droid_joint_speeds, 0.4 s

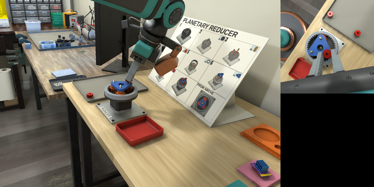R joints -21 -1 107 19 88 54, 521 261 121, -33 23 -92, 59 81 -1, 21. Camera 255 -378 394, 39 81 -43, 91 -41 5

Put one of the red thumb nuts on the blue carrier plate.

[-0.01, -0.01, 0.00, -0.02, -0.01, 0.01, 0.71]
